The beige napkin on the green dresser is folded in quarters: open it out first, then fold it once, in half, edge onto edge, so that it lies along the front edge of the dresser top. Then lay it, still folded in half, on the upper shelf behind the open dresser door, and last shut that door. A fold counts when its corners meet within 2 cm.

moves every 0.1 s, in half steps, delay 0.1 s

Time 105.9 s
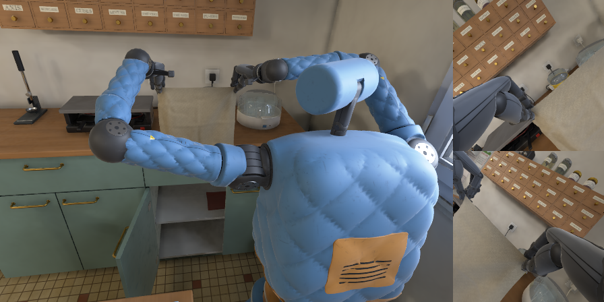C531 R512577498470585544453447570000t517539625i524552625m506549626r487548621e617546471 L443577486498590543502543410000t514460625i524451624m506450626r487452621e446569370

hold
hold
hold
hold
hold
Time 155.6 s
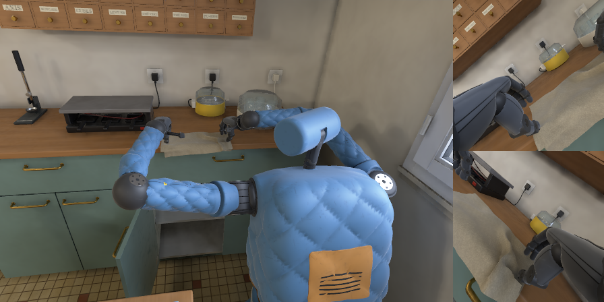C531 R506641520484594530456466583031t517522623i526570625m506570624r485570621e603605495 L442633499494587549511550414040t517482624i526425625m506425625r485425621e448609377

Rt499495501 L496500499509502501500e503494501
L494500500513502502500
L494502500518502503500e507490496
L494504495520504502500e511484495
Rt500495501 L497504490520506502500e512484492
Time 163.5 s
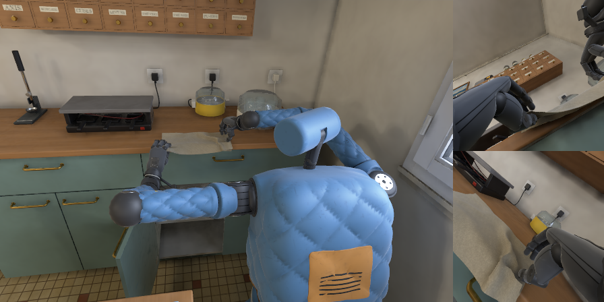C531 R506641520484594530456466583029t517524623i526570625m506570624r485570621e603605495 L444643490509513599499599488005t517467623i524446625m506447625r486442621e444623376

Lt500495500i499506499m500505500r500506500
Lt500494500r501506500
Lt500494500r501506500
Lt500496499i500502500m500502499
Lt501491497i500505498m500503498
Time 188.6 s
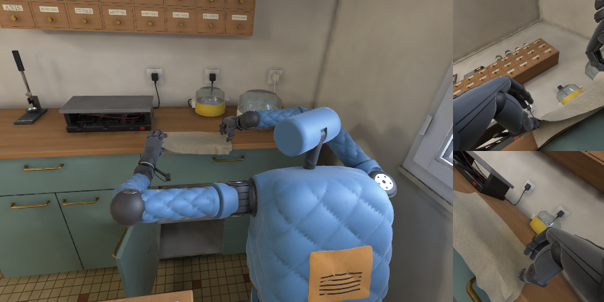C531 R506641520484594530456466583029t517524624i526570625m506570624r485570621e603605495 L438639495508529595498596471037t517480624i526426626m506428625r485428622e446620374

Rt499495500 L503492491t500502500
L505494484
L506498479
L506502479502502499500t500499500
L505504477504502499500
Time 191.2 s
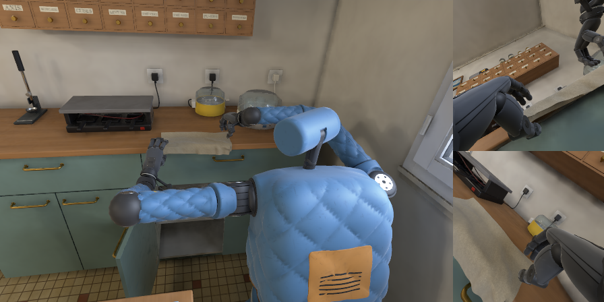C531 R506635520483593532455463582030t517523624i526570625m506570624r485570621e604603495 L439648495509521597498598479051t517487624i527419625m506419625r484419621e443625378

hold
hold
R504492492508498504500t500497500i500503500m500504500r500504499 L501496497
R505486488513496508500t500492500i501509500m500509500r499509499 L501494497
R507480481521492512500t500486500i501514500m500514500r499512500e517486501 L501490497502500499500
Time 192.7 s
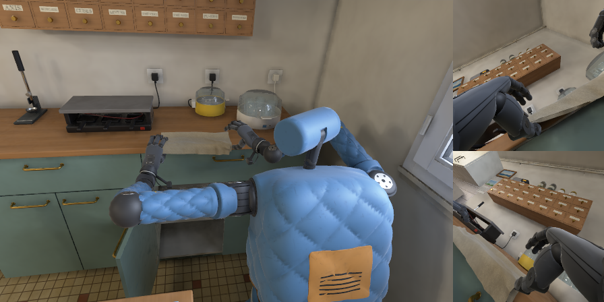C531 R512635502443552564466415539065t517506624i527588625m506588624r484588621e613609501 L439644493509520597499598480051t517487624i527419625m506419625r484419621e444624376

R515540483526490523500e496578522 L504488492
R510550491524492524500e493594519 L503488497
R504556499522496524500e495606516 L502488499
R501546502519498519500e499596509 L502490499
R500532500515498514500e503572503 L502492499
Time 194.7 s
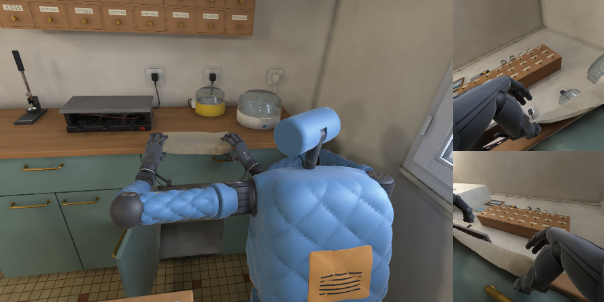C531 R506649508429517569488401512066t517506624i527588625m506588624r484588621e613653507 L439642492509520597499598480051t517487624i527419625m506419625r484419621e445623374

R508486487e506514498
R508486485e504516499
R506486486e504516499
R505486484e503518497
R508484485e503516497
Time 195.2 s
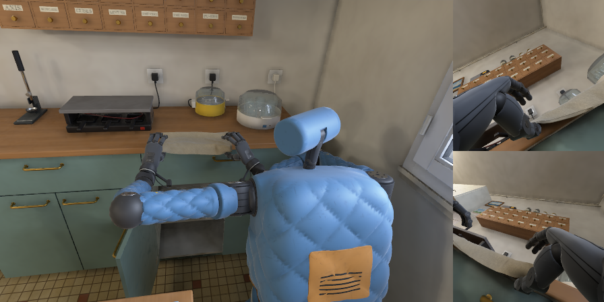C531 R507645505429517569488401512066t517506624i527588625m506588624r484588621e613657506 L439641492509520597499598480051t517487624i527419625m506419625r484419621e445623374

R508482485e503516497
R508484487e503516497
R507486487e503516497
R505488490e501516497
Re501510497
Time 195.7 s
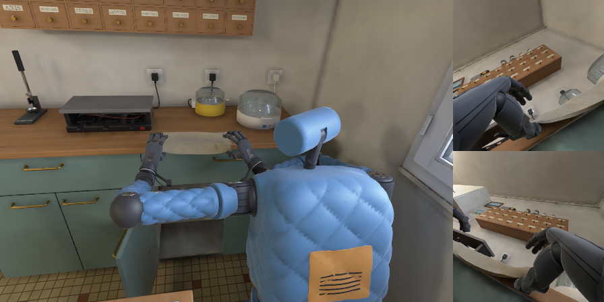C531 R509642501429517569488401512066t517506624i527588625m506588624r484588621e614661505 L440641492509520597499598480051t517487624i527419625m506419625r484419621e445622374

hold
R502496499
hold
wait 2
R502494499
R502490499
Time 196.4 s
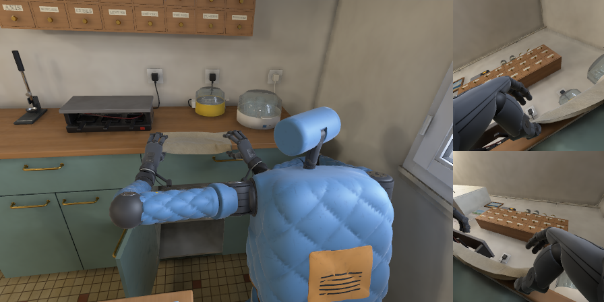C531 R508642501429517569488401512066t517506624i527588625m506588624r484588621e614662505 L439641492509520597499598480051t517487624i527419625m506419625r484419621e445622374

R503486501
R501484504502498499500
R502486506
R500488508500500500500
R500490508
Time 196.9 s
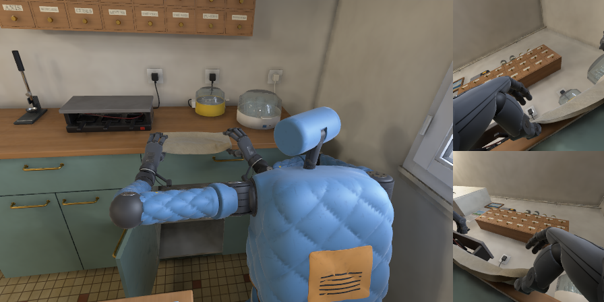C531 R508639502429517568488401511066t517506624i527588625m506588624r484588621e614661505 L440641492509520597499598480051t517487624i527419625m506419625r484419621e445622374

R500492508
R502496506
R501496504
hold
hold
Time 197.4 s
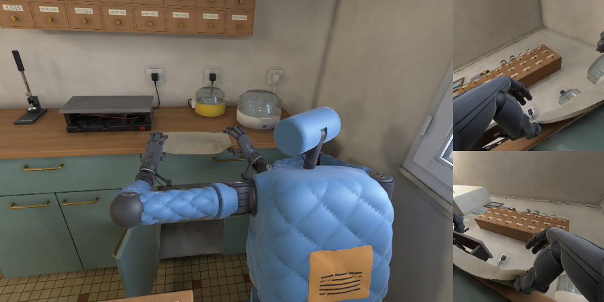C531 R508638505429517568488401512066t517506624i527588625m506588624r484588621e615660506 L440641492509520597499598480051t517487624i527419625m506419625r484419621e445622374

hold
R504500492
R508504485
R510512480
R510518480
R510524486
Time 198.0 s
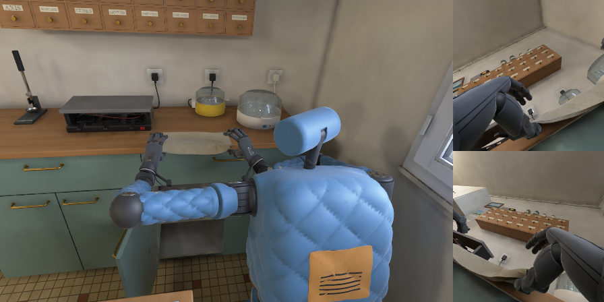C531 R509640502429517568488401512066t517506624i527588625m506588624r484588621e615662505 L440641492509520597499598480051t517487624i527419625m506419625r484419621e445622374

R510528493e509540489
R509530501e512542490
R508528504e513526494
R506522505
R505514503500500500500
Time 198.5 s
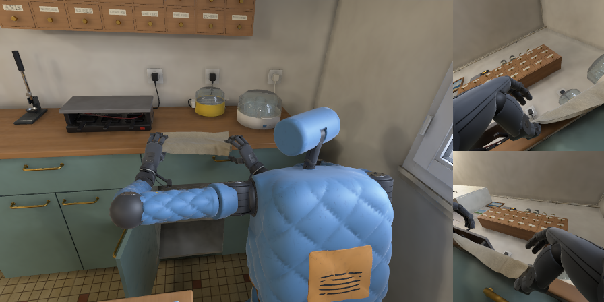C531 R511648501429517568488401512065t517506624i527588625m506588624r484588621e617670503 L440641492509520597499598480051t517487624i527419625m506419625r484419621e445623374

R503510503
hold
hold
hold
hold
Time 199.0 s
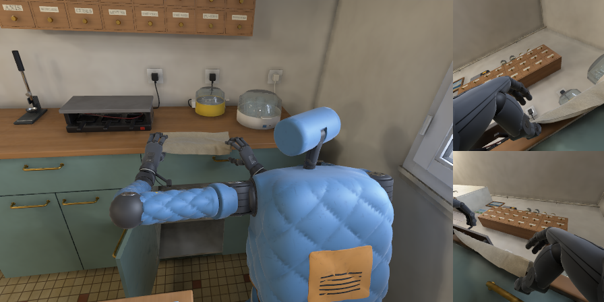C531 R511650502429517568487401512065t517506624i527588625m506588624r484588621e618671503 L439641492509520597499598480051t517487624i527419625m506419625r484419621e445623374

hold
hold
hold
hold
R499496503
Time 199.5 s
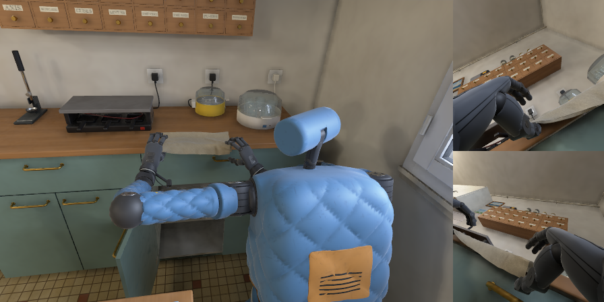C531 R511650502429517568487401512065t517506624i527588625m506588624r484588621e618671503 L440641492509520597499598480051t517487624i527419625m506419625r484419621e445623374

R493496511
R488496521
R486496523
R484494524500502500500e492490502
R486492521e490488503
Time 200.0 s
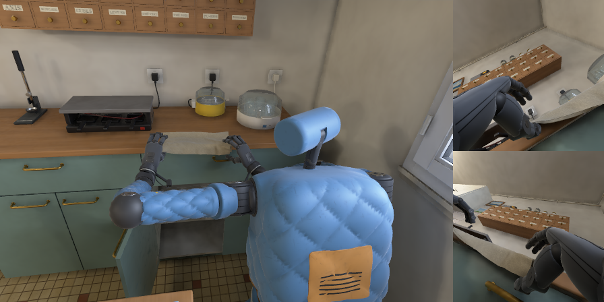C531 R508650507429517568487402512066t517506624i527588625m506588624r484588621e617671503 L440641492509520597499598480051t517487624i527419625m506419625r484419621e445623374

R493488513
R499486503
R504488492
R506490486
R507492483
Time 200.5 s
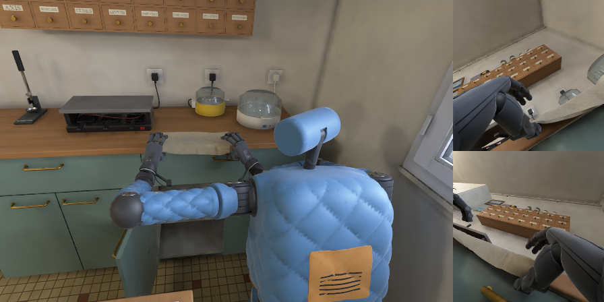C531 R506648508430517569487402512066t517506624i527588625m506588624r484588621e616669503 L440641492509520597499598480051t517487624i527419625m506419625r484419621e445623374

R505492482
R505490482
R507488483
R508486485
R506484486e496490501
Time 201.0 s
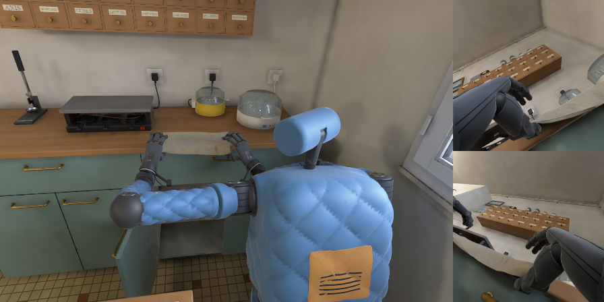C531 R508646504430517569487402512066t517506624i527588625m506588624r484588621e615669503 L439641492509520597499598480051t517487624i527419625m506419625r484419621e445623374

R504482486
R505482488
R505482490
R503482491
R502484493
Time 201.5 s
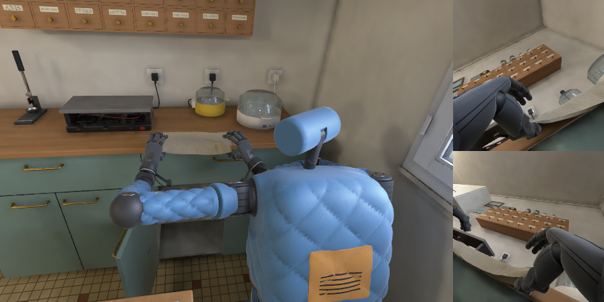C531 R508642501430517569487402512066t517506624i527588625m506588624r484588621e614667503 L439641492509520597499598480051t517487624i527419625m506419625r484419621e445623374

R503486495
hold
hold
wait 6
Rt500505500i500496500m500496500r500496500 Lt500495500i500504500m500504500r500504500
R503498497t500506500i500495500m500495500r500495500 Lt500494500i500505500m500505500r500505500
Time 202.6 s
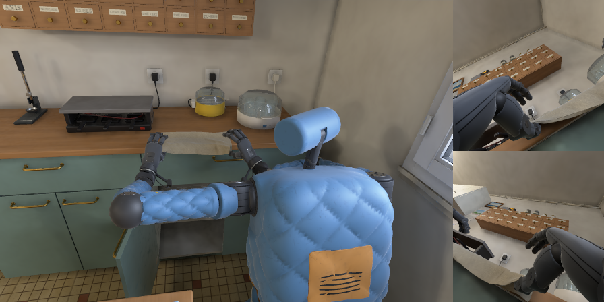C531 R508640501430517569487402512065t517506624i527588625m506588624r484588621e614667503 L440641492509520597499598480051t517487624i527419625m506419625r484419621e445622374

R503500497t500506500m500495500r500495500 L501498497i500505500m500505500
R503502497t500505500i500495500m500495500r500495500 Lt500496500i499506500m500505500r500505500
R504502499t500504500i500495500m500495500r500495500 Lt500496500i499506500m500505500r500505500
R504502499t500504500i500495500m500495500r500495500 L503498497i499506500m500505500r500505500
R503502497t500504500i500495500m500495500r500495500 L503500497t500496500i499507500m500505500r500505500
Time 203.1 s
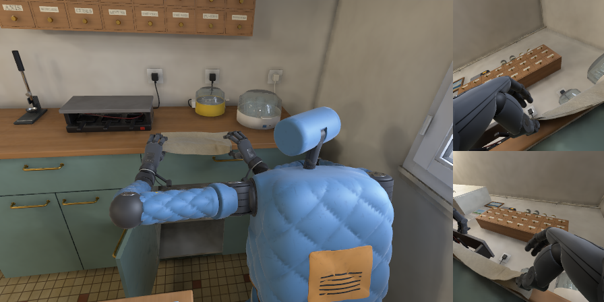C531 R509641501430517569487402512050t517514624i527580625m506580625r484580621e614667503 L439642492509520597499598480036t517480624i526428625m506427625r485427621e445622374

R503502497t500504500i500495500m500495500r500495500 Lt500496500i499507500m500505500r500505500
R503502497t500504500i500495500m500495500r500495500 L502498499t500496500i499507500m500505500r500505500
R503502497t500504500i500495500m500495500r500495500 L502498499t500496500i499507499m500505500r500505500
R503502497t500504500i500495500m500495500r500495500 L501500497t500495500i499507499m500505500r500505500
R503502497t500504500i500495500m500495500r500495500 Lt500495500i499506500m500505500r500505500
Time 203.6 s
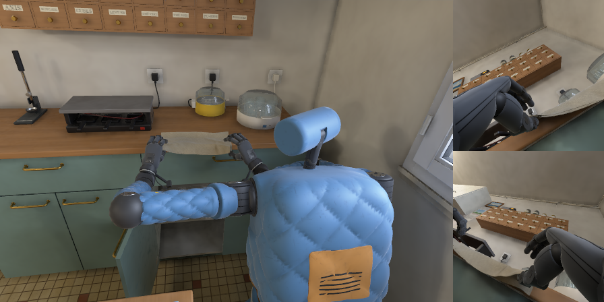C531 R509643500430517569487402512037t517519624i526573625m506573625r485573621e614668503 L439642492509520597499598480021t517475624i525438625m506435625r486434621e445623374

R503502497t500504500i500495500m500495500r500495500 Lt500495500i500505500m500505500r500505500
R504502499t500504500i500495500m500495500r500495500e501496504 L503498497t500495500i500505500m500505500r500505500
R504500499t500504500i500495500m500495500r500495500 L503500497t500495500i499506500m500505500r500505500
R503500497t500504500i500495500m500495500r500495500 Lt500495500i500505500m500505500r500505500
R503502497t500505500i500495500m500495500r500495500 Lt500495500i499506500m500505500r500505500
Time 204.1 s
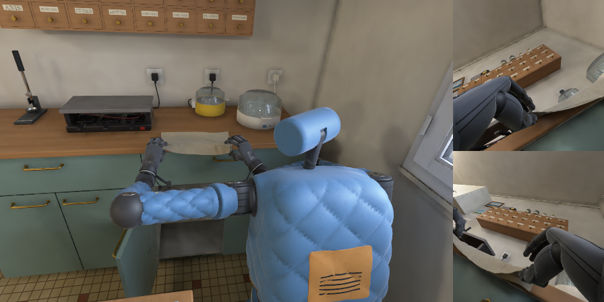C531 R509644500430517569487402512024t517525624i525565625m506565625r486566621e614668503 L439643492509520597499598480006t517467624i524446625m506442625r486441621e445623374

R503502497t500505500i500495500m500495500r500495500 L501498497t499495500i500506499m500505500r500505500
R503502497t500505500i499495500m500495500r500495500 L501500497t499495500m500505500r500505500
R503502497t500505500i499495500m500495500r500495500 Lt500494500m500506500r500505500
Rt500505500i499494500m500495500r500495500 Lt501492499m500506499r500505500
R503500497t500505500i499494500m500495500r500495500 L503498497t501495498i500502499m500501499r500505500
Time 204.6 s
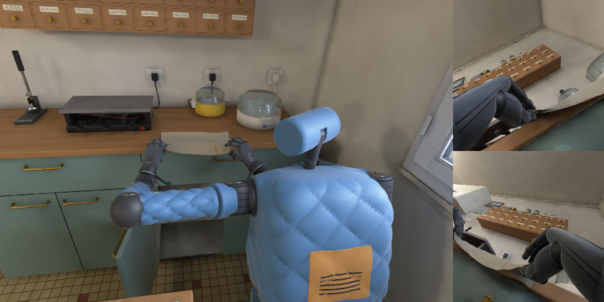C531 R510645500430517569487402512009t517531624i524558625m506558625r486558621e615669503 L439643492509520597499598480000t516464625i524449625m506449625r487449621e445623374

R503502497t500505500i499494500m500495500r500495500 L503500497t501488497i499506498m500503498
R504502499t500505500i499494500m500495500r500495500 Lt502483494i499510496m500505497
R502502499t500505500i499494499m500494500r500495500 L502498499t503479493i499512495m500506497
Rt500505500m500495500r500495500
Rt500506500 Lm500506497
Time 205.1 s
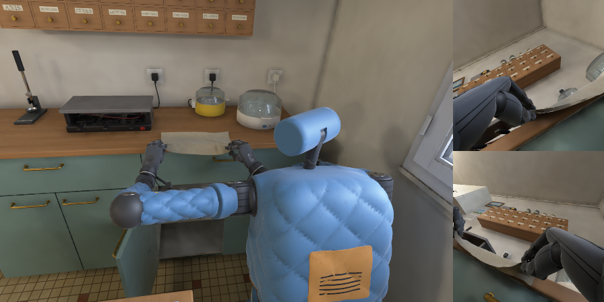C531 R510646499430517569487402512000t517537624i524551625m506550625r487551621e615670503 L439644491509520597499598480000t516462625i524449625m506450625r487453621e445623374

R503496497t500505499i500498499m500499499
Rt501510497i499494498m500496498r500499500
Rt502516494i499490496m500494497
Rt502520493i499487495m500493497
hold
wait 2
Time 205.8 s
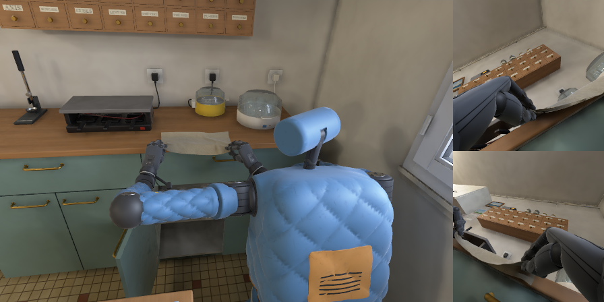C531 R510646499430517569487402512000t516539624i524550625m506549625r487548621e615670503 L439644491509520597499598480000t516462625i524449625m506450625r487453621e445623374

hold
R500486500497500499500
R501472502
R499456504497498497500e497472509
R495442512494498494500e496454514
R491434526488498489500e496424520
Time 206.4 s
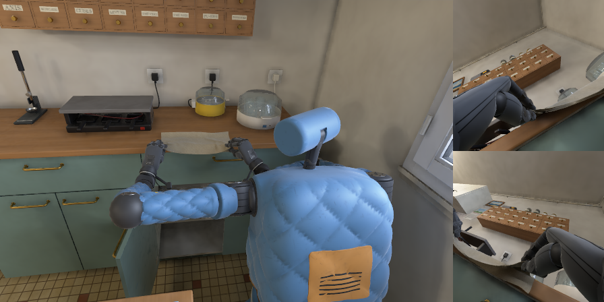C531 R509641500430520568486402514000t516539624i524550625m506549625r487548621e614667504 L439644491509520597499598480000t516462625i524449625m506450625r487453621e445623374

R487432538484498484500e504394526
R485432551481496481500e512370524
R482432556481496479500e514376512
R475438560481496479500e509408501
R467448561483494480500e500420494
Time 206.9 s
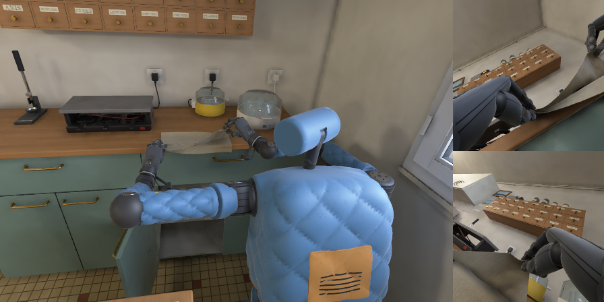C531 R505625512433540562471408527000t516539624i524550625m506549625r487548621e616638509 L439644492509520597499598480000t516462625i524449625m506450625r487453621e445623375

R460460565486492483500e496412487
R456468566487492485500e488406476
R456474566488494487500e474424470
R461482563491494490500e469460476
R474504552e476496489
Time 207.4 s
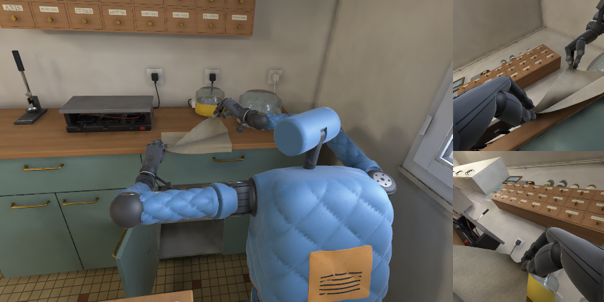C531 R493616529437559551455419537000t516539624i524550625m506549625r487548621e613615504 L439644491509520598499598480000t516462625i524449625m506450625r487453621e445623374

R493524538499500498500e488520502
R513528507503502501500
R531524478504502505500
R543518455506504506500
R548516445507506508500
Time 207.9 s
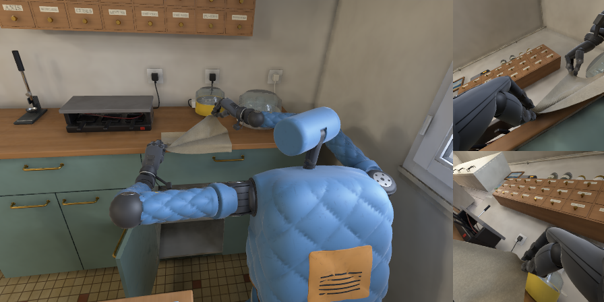C531 R493620535437560550454420538000t516539624i524550625m506549625r487548621e613617505 L439644492509520597499598480000t516462625i524449625m506450625r487453621e445623374

R546518439509504510500
R542520439510504512500
R538524440511504513500
R536526442512504513500
R531530451512504511500e502536506
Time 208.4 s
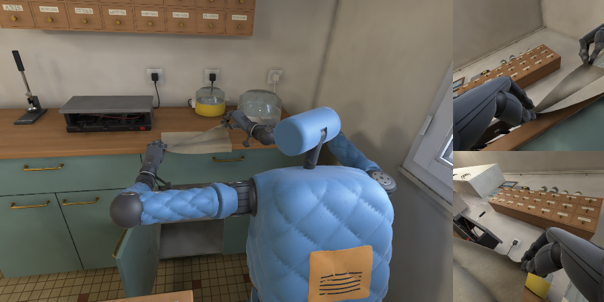C531 R504625519434548557464412532000t516539624i524550625m506549625r487548621e620626509 L439644491509520597499598480000t516462625i524449625m506450625r487453621e445623374

R525530459510504512500e494532502
R518532465510504512500e490536501
R515534468512504511500e487538500
R514534471512502511500e489538499
R513530473509502510500e489534497
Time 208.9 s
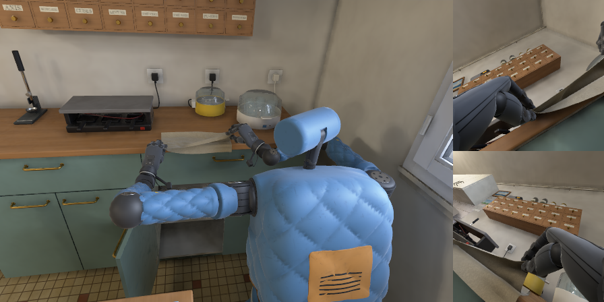C531 R510634509431535564475406524000t516539624i524550625m506549625r487548621e619636510 L439644492509520597499598480000t516462625i524449625m506450625r487453621e445623375

R510524480507502508500e491528497
R508516485504502505500
R506506492503502503500
hold
R502498499500500500500
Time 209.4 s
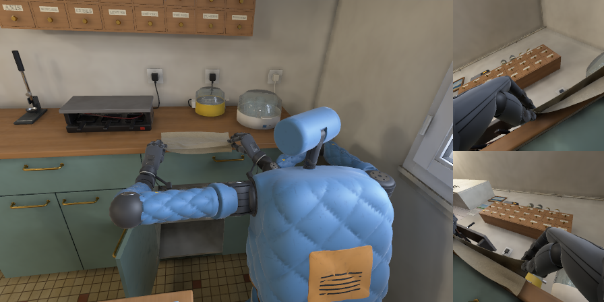C531 R512640504430526567482403518000t516539624i524550625m506549625r487548621e617642509 L439644491509520597499598480000t516462625i524449625m506450625r487453621e445623374

hold
hold
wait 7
R501496502t503519493
R500494506t502507497i500499500m500504500r499509502
R502494506t501486500i502519502m500523502r498521502
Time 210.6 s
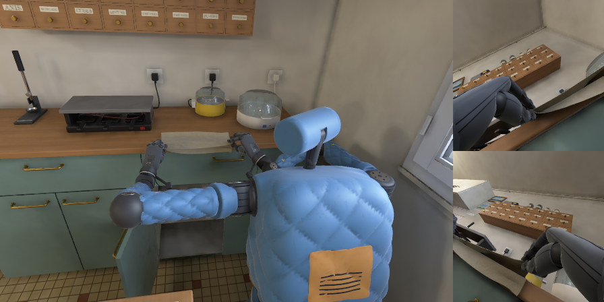C531 R512640505431526567481403518000t516539624i524550625m506549625r487548621e617642509 L439644491509520597499598480000t516462625i524449625m506450625r487453621e445623374

R502492506t501471500i503531501m500533501r497535500
R504492505t501468499i503531499m500528500r497529499
R509492501t500479499i502518498m500513498r498517498
R514492498i501509498m500508498r499507499
R518492497t500498500
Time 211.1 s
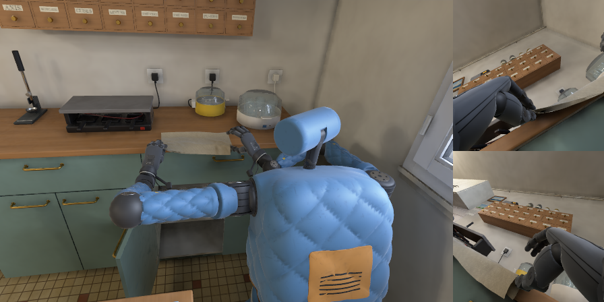C531 R513638506430526567481403518055t517509624i527582625m506580625r484583621e618642509 L439644491509520597499598480000t516462625i524449625m506450625r487453621e445623374

R523494495i500503500e514494504
R527496492503502501500e511496503
R525500486503504503500e506504500
R524502482503506503500
R516508478503506503500
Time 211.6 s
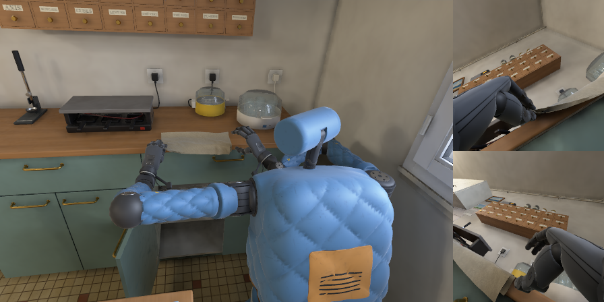C531 R519638504431524569483403517060t517508624i527585625m506585625r484585621e621641510 L439644491509520597499598480000t516462625i524449625m506450625r487453621e445623374

R508516479503506503500
R496522480505506503500
R487526485505506503500e472538490
R481532491503506503500e475556487
R479534500503506503500e481564485
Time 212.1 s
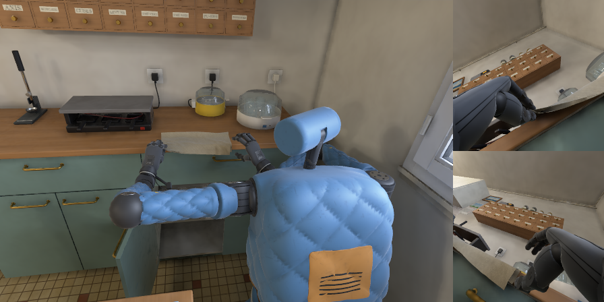C531 R518644500435520573487402515060t517508624i527585625m506585625r484585621e616647508 L439644491509520597499598480000t516462625i524449625m506450625r487453621e444623375

R482528503503504503500e488552487
R489522504e495538489
R494510502e500528492
R498502501e503522495
R500500500500502500500
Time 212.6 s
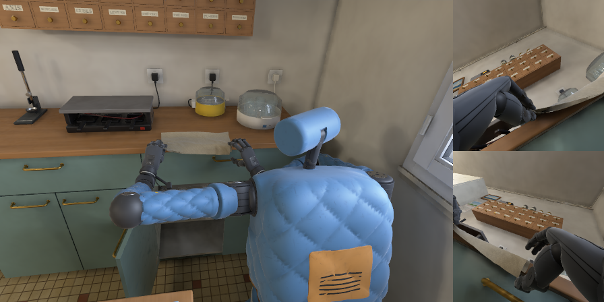C531 R514651501437518575489402514060t517508624i527585625m506585625r484585621e613660505 L439644491509520597498598480000t516462625i524449625m506450625r487453621e445623374

R502498499
hold
hold
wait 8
R501486497495500497500t500502500i500498500m500498500r500499500
R503474495489500493500t500507500i499493500m500493500r501493500e502504499
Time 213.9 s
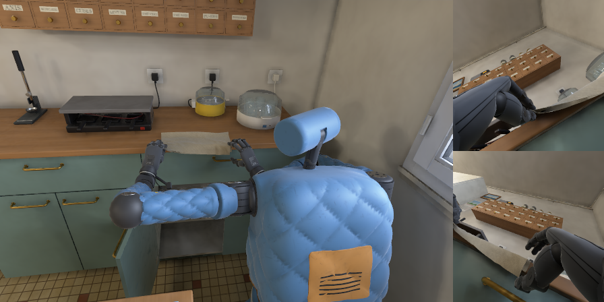C531 R514651501437518576489402514060t517508624i527585625m506585625r484585621e613661505 L439644491509520597499598480000t516462625i524449625m506450625r487453621e445623374

R502460493483502486500t500512500i499488500m500488500r501488500e496494499
R502452493477504480500t500512500i499488500m500488500r501488500e487478500
R501446491474504479500t500510500i499489500m500489500r501488500e479466500
R502450493473502479500t500508500i499495500m500495500r501494500e480452502
R501460502473504479500t500502500i500496500m500496500r500496500e482442503
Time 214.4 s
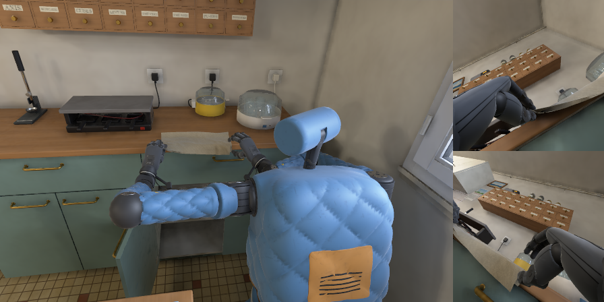C531 R514641500443539572476408531034t517521624i526572625m506572625r485572621e610657505 L439644491509520597499598480000t516462625i524449625m506450625r487453621e444623374

R499466511473506481500t500503500e486438502
R497472518473506481500t500503499i500496499m500498499e490440501
R498474520473506481500t500502500i500499500m500499500e494442500
R498474520473506479500e493442498
R496474520473506479500e494442495
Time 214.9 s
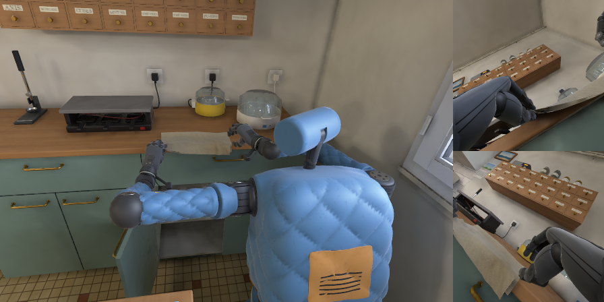C531 R513634503456567560462425555024t517526623i525566624m506567624r486568621e606640505 L439644492509520597499598480000t516462625i524449625m506450625r487453621e444623375

R496478520471506482500e496442493
R496480520471506482500e495446491
R496488522471506482500e493458490
R495496525472508484500e492462488
R494504527472508484500e489466487
